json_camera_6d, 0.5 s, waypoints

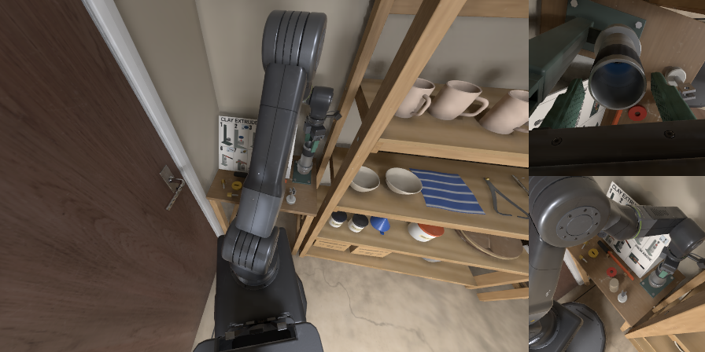R 215 -149 827, 0 63 78, 21 76 -61, 69. Camera 794, 0 -63 -78
{"arm": {"position": [0.215, -0.149, 0.827], "rotation": [0.978, -0.162, 0.129, 0.207, 0.763, -0.612], "gripper": 0.069}}

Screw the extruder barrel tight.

{"arm": {"position": [0.214, -0.149, 0.828], "rotation": [0.977, -0.165, 0.134, 0.212, 0.764, -0.610], "gripper": 0.047}}
